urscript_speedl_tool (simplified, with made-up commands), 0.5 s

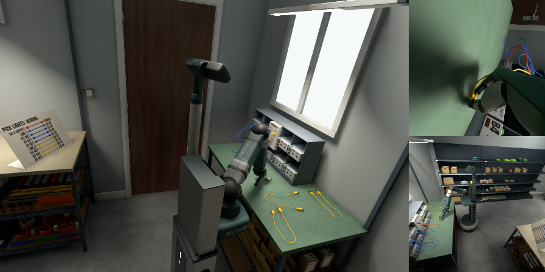R 542 904 1333, 78 61 14, -27 13 95, 1, tips 15 34 125, 16 57 126, 6 45 63. Base. Camera 918, 4 41 91, 100 -10 0

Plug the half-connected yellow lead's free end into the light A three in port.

speedl(in_tool([-0.059, -0.009, -0.043, 0.00, 0.00, 0.00]), a=5)
rq_move(254)
set_thumb([0.000, 0.000, 0.000])
set_index([0.000, 0.000, 0.000])
set_middle([0.000, 0.000, 0.000])
set_base([0.000, 0.000, 0.000])
